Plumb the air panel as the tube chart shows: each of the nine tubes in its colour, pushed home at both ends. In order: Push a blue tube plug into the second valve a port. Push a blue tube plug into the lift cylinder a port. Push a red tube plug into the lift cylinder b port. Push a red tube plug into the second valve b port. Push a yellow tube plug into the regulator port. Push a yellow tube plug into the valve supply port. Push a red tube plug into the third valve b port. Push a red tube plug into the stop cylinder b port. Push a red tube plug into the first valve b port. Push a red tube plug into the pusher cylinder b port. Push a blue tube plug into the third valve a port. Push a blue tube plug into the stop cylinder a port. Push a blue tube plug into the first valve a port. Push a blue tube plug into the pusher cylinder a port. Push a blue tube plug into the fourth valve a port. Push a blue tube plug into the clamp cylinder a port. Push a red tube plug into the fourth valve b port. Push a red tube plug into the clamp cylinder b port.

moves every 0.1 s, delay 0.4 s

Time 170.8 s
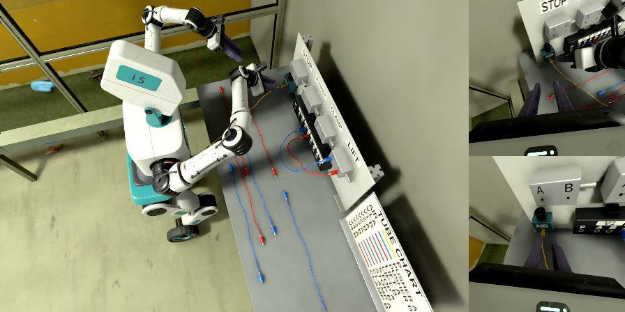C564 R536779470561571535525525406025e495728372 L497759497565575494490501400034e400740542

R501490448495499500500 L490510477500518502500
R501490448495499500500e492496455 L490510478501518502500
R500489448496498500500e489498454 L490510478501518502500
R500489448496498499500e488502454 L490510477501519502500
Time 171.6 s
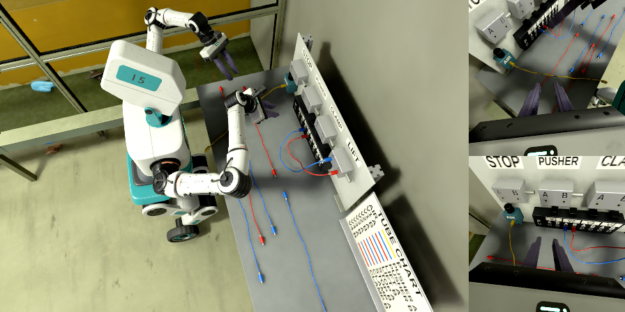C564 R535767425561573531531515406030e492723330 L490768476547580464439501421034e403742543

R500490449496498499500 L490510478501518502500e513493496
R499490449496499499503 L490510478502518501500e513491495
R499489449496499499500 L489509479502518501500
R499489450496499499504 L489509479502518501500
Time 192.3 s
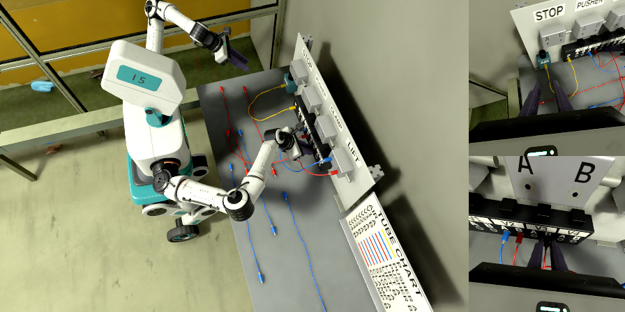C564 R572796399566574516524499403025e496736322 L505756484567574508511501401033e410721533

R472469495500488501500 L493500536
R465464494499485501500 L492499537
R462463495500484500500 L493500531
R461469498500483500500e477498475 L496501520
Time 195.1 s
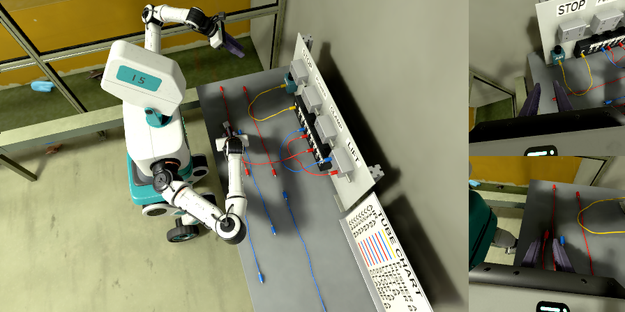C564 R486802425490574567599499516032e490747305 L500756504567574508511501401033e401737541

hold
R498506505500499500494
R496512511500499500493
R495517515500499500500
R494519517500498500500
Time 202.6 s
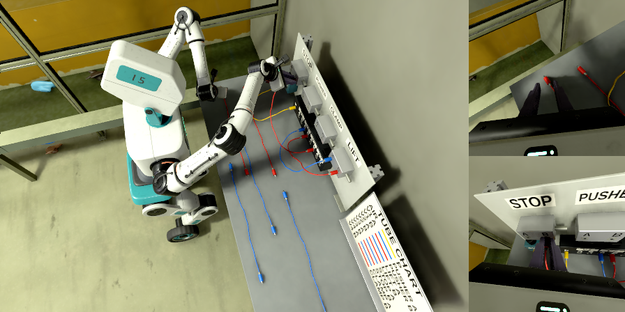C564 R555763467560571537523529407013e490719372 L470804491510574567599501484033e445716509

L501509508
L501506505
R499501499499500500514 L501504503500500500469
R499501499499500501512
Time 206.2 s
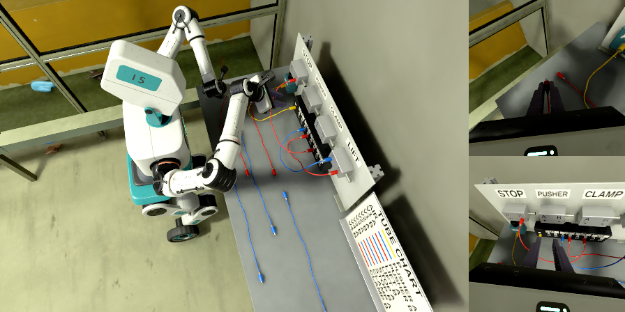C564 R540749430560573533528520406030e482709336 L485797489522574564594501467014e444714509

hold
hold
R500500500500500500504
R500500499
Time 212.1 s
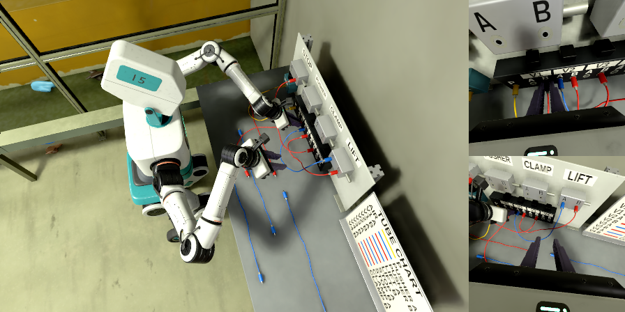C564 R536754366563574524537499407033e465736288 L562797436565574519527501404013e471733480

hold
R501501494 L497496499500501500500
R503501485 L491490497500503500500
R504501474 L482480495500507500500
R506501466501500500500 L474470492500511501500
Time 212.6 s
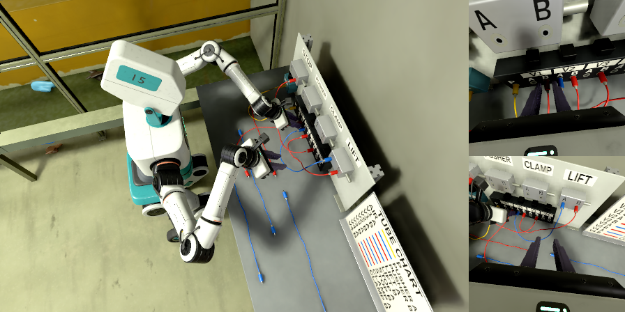C564 R535754366563574524537499407033e465736288 L562797436565574519527501404024e471733480

R506501466 L468464490500513501500
R506501471500501500500 L466464489500515500500
R504500481 L465470487500517500504
R502500492 L465478484500517501500
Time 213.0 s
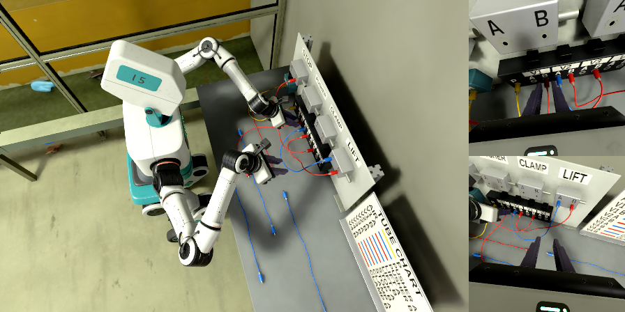C564 R537755357563574524537499407033e462744284 L556791435566574514519501402024e466727486

L467488481500518501500
L469497479500518501500e491498515
L471504478500518501500
L472509476500518500500
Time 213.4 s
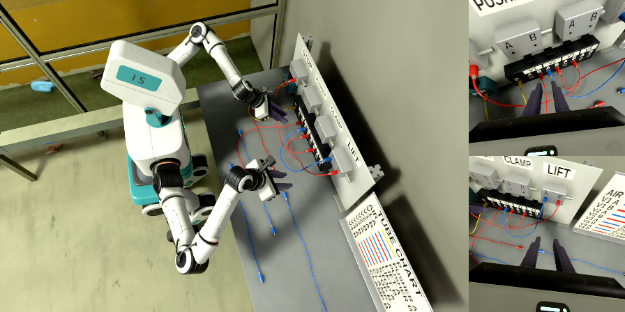C564 R540755347563574525537500407033e460748282 L541776429568574498496501400024e458720497

L473514476500518500500
L474516476500518501500
L474516476499518501505
L474517476499518500500
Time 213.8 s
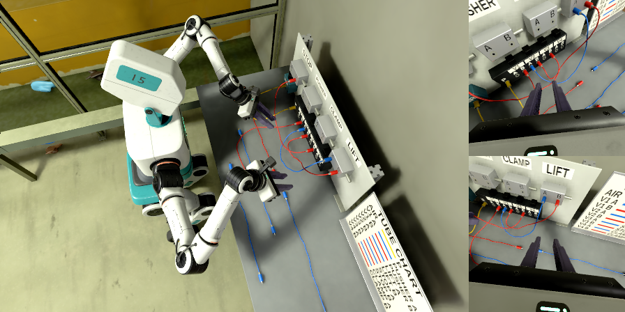C564 R540755347563574524537500407033e460748282 L528775419564574480468501405028e456721502

L474516476500518500503e506510502
L474516476500519501500e507510499
L475518477500519501504
L477520479499518500500
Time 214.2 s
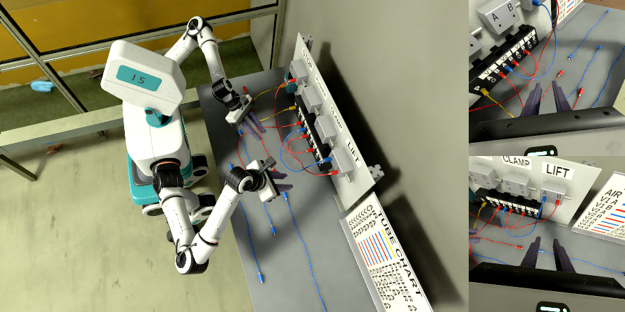C564 R540755347563574524536500407033e460748282 L518781409557574465447501415028e457725504

L480523482499517500500
L484526485500517500500
L489524490500514500500
L494519495500510500500
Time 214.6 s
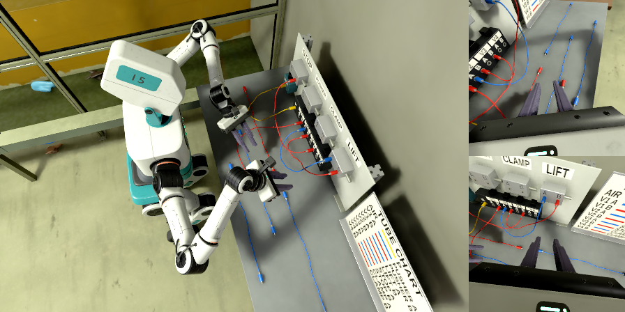C564 R540755347563574524536500407033e460748282 L506790397543574449423501436031e462732505

L498511499500505500500
L500505500500502500500
hold
L500500500500500501504
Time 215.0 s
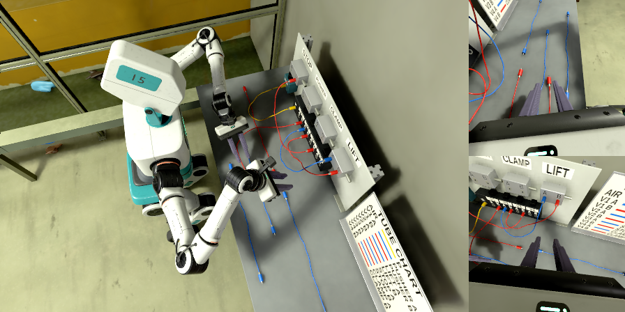C564 R540755347563574524536500407033e460748282 L500800391531574440410501456032e466741505

hold
hold
hold
L500500500500500500504
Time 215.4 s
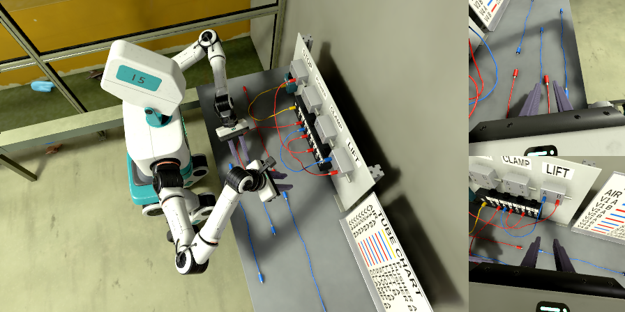C564 R540755347563574524536500407033e460748282 L500803391528574439409501459032e466742505

L500500500500500500497
hold
hold
L502505496500500500497
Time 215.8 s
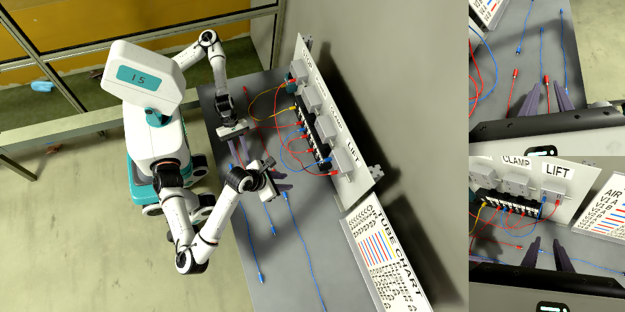C564 R540755347563574524536500407033e460748282 L500802391528574439409500459036e466742505

L503511491500499499493
L505516487
L506517486500500500497e509506483
L505516488500500500500e507505486
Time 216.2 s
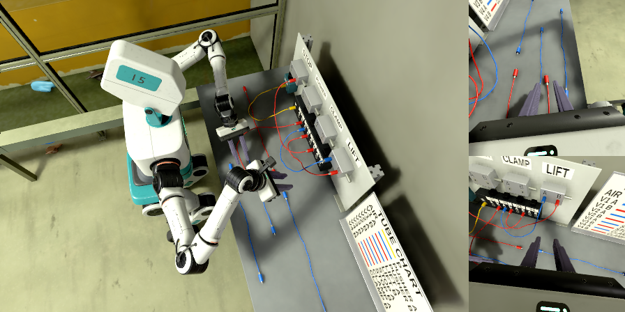C564 R540755347563574524536500407033e460748282 L500803391528574439409500459030e466742504

L503512491
L500508494
L498504495
L499504494
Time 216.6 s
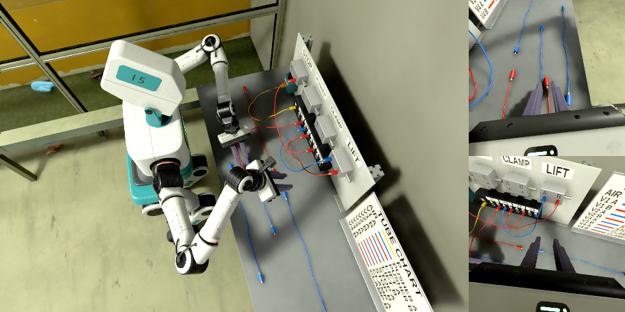C564 R540755347563574524536500407033e460748282 L503810385529574439409501458023e470745498

L501506494
hold
hold
L501503499500499500476
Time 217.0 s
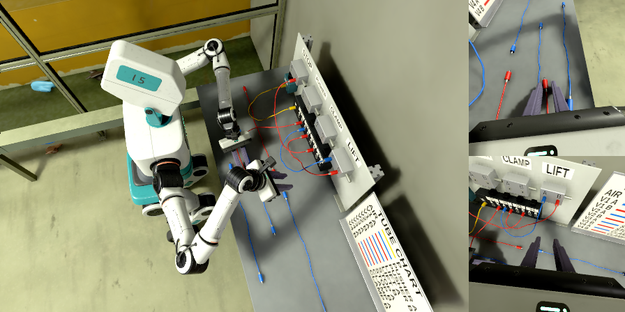C564 R540755347563574524536500407033e460748282 L502813382529574439409501458023e472746495

hold
hold
hold
hold
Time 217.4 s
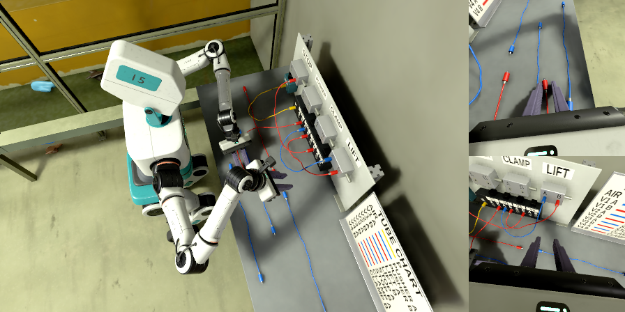C564 R540755347563574524536500407033e460748282 L503814382529574439409501458023e472747494

hold
hold
L500503499
hold
hold
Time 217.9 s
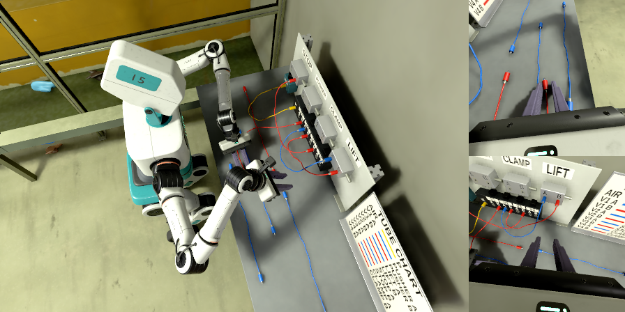C564 R540755347563574524536500407033e460748282 L503814381529574439409501458014e472747494

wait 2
L501495499500497500500
R500501499 L502486501500494501500
R498503498500503500500 L507475506500489501500
R497506496500507500500 L513468512499485501500
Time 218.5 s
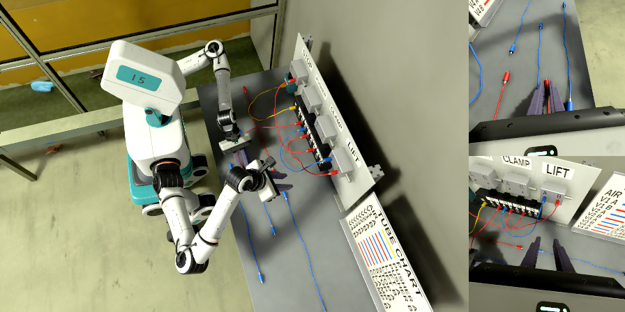C564 R540755347563574524536500407033e460748282 L503814381530573439410501457013e472747494

R496512493500512500500 L518467517499483501500e490477506
R494516491500516500500 L521469521499483502500e489478506
R494516491500515500500 L521474520499485502500
R495514493500513500500 L518480517499488501500
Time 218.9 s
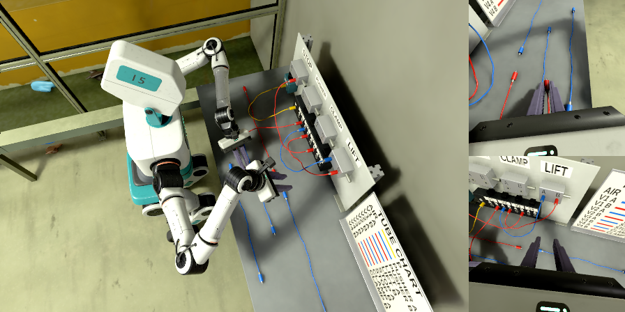C564 R539757346564574521532500405033e459749282 L506804384538573444418499443013e470741495

R497509495500508500500 L511488510500493500500
hold
L500500500500499500500
L500501500
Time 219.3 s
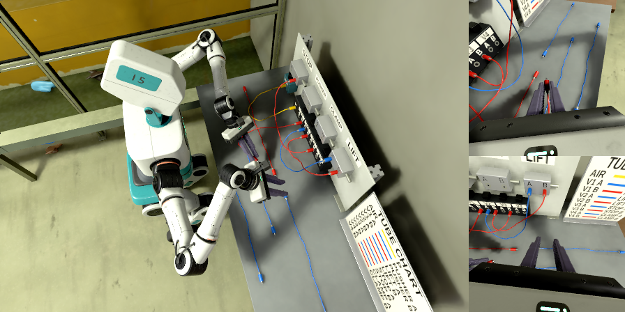C564 R536763342567574506510500400033e459750281 L514792393548574452432496426013e466733498

hold
hold
hold
R499504498500504500500 L506494505500497500500
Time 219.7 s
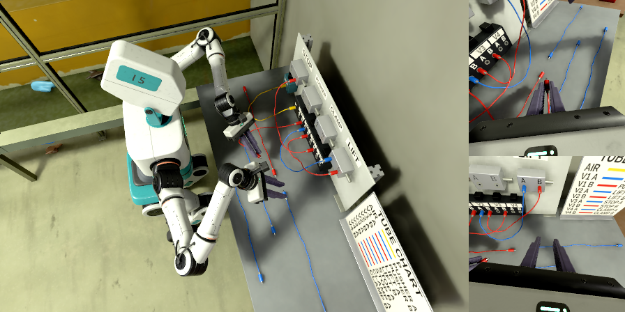C564 R536764341567574505508500400033e459751281 L515791394549574454435496424013e465733498

R497509495500508500500 L513487512499492500500
R494514492500513500500 L519480520499487501500
R493517491500517500500 L524476524499484501500
R492518490500518500500e503492503 L526473526499483501500
R492519490500518500500 L526472526498483501500
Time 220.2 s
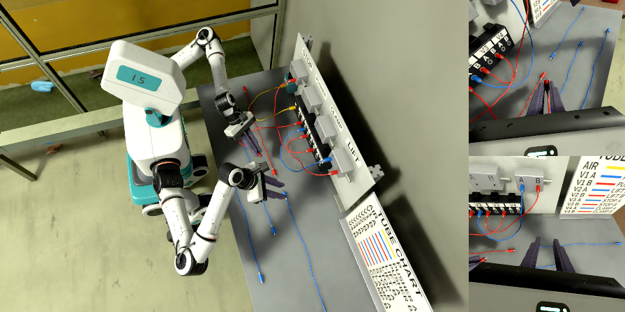C564 R535766340568574501502500400033e459751281 L518789396552574456439496421013e465732498

R492518490500518500500 L526472525498483500500
R492519490500518501500 L526473525499483500500
R492519490500518501500 L526474525499483500500e494486493
R492520491500518500500 L525473525498483500500e494487492
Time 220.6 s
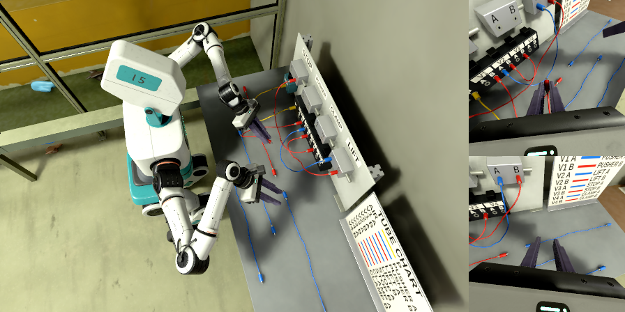C564 R532773337566573486479500402033e460749282 L527779407559574467458493410013e462728499

R492520491499518500500 L525474526498483500500e496490491
R492521491500518501500 L526477526499483500500
R493522491500518500500 L527484522499483499500
R493524491500518500500 L527494517498483499500
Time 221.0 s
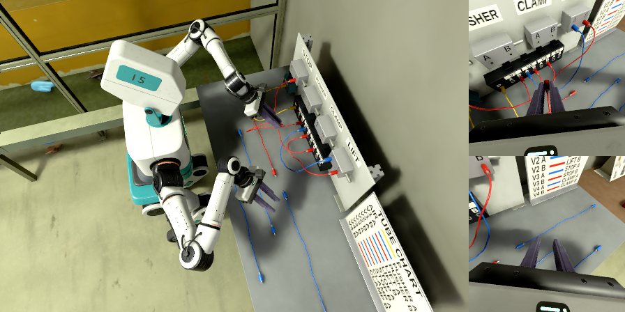C564 R528782332559573466449500414033e465745285 L539765419566573483486490402013e459721497

R494525493500517500500 L526504513498484499500
R495526495500515500500e515495512 L523511509499487499500
R497521497500512500500 L516512504500491499500
R498514499501508500500 L509508502500494500500
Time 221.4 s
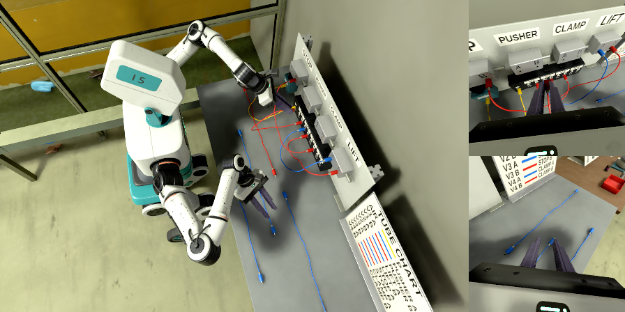C564 R524792328547573451428500431033e471742290 L550758429568573499512487402013e460719490

R499507500 L503504500
R500502500 L501501500
hold
hold
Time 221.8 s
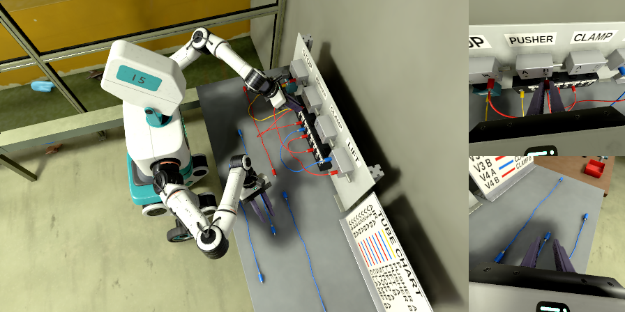C564 R522801327537573443416500446033e477741294 L558763432568573508527486405013e464721483

hold
L503501500
L507502501
L510502502
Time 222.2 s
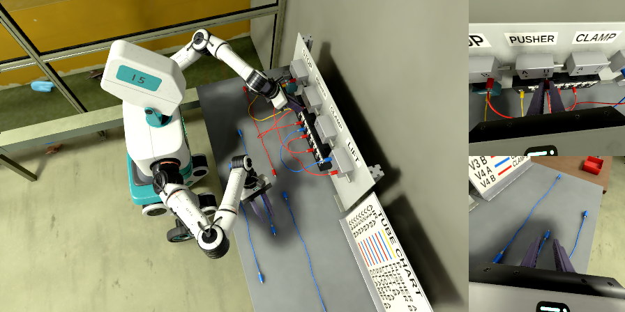C564 R522802327537574443416500446033e477741294 L558763432568573509527486405013e464721483

L511500503
L511500503
L512500503
L511500503
hold
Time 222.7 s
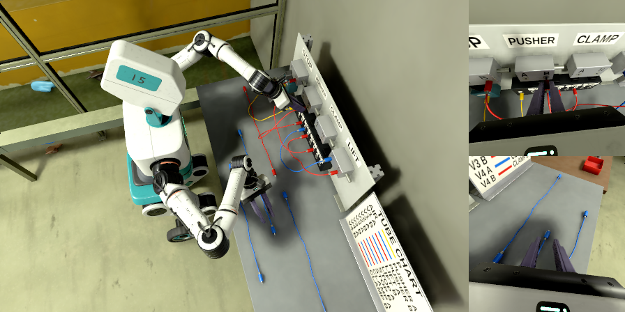C564 R522802327537574443416500446033e477741294 L561763433567574508527486405013e465723482

L502500501
L498500500
L497500500
hold
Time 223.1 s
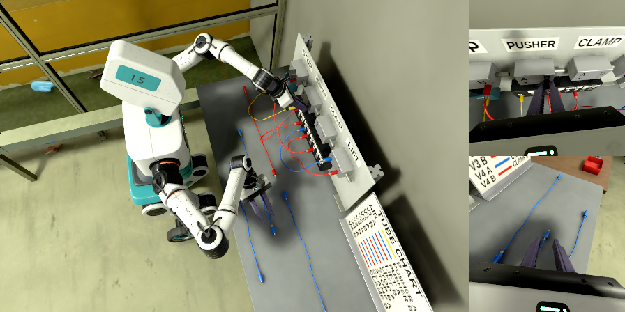C564 R522802327537574443416500446033e477741294 L563763433566574508527486405013e466724480

hold
R503506495500500501503
R506512490499501501496
R509516486 L498500500500500500500
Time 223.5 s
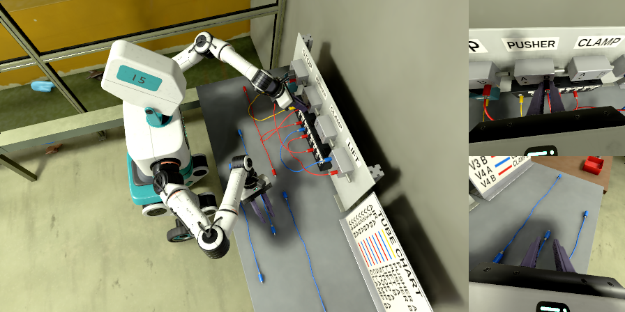C564 R522802327537574443416500446033e477741294 L563763433568573508527486405013e466723482

R510518485500501500500
R509517486
R506514489
R505509493
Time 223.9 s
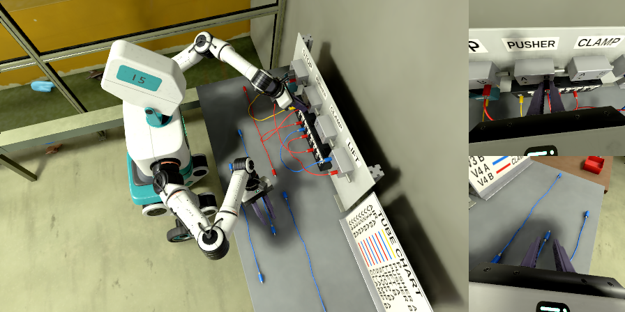C564 R524806324535574442415499447035e476744293 L563763433568573508527486405013e465723482

R503505495
R501503498
L497500500500500501500
hold
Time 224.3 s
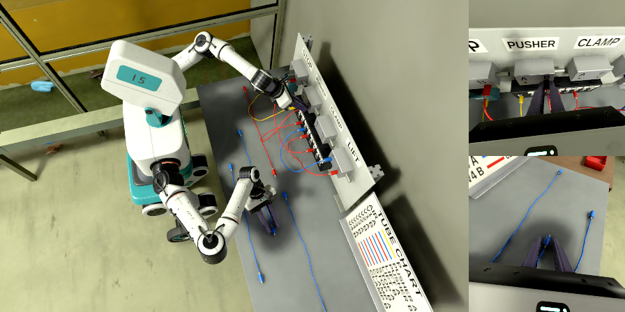C564 R528812319535574442415499448029e475747291 L563764433568573508526486405013e465723482

R500503498500500500471 L497500500500500501514
L497500500500500501512
hold
hold
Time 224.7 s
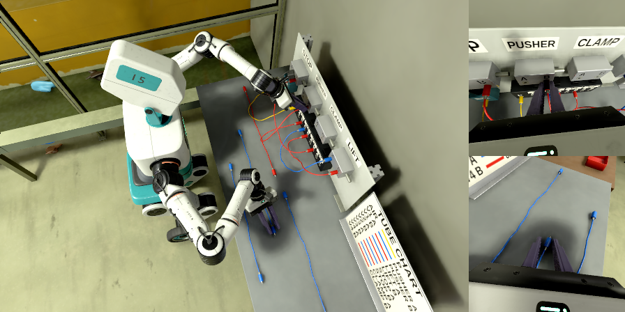C564 R529813318535574442415499447029e475748290 L563763433568573507526485405013e465724482

L498500500501499501500
hold
hold
hold
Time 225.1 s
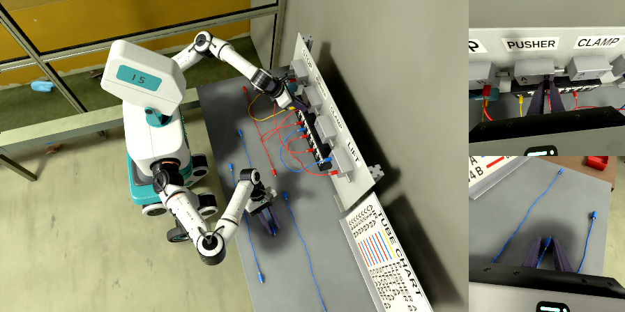C564 R529813318535574442415499447027e474748290 L563763433568573507526485404013e465724482

L500500499
L500500499
hold
hold
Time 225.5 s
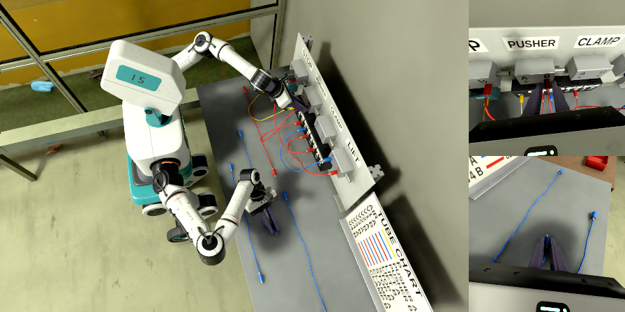C564 R529813318535574442415499447014e474748290 L562763433568573508527486405025e465723482

R500494500500499501500 L495494499
R501483502500497501500 L487486499
R503467511500493500500e495487500 L476476501
R504457519500490500500 L468471505500501500500
R505460522499490500500 L467476512501501500500
R507469520500491500500 L472486515501501501500
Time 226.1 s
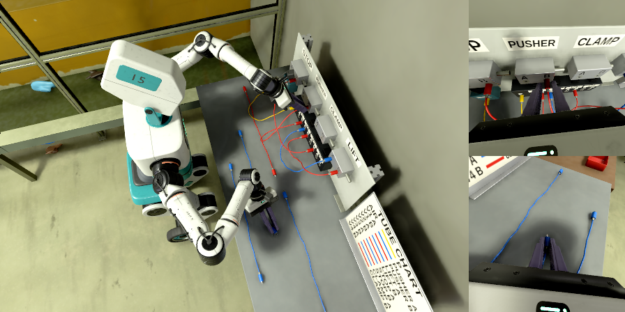C564 R529812318535574442415499447014e474748290 L561763433568573508527486405025e465723482

R505483512500494500500 L485494510501501501500
R501495504 L495499503
hold
L500500500
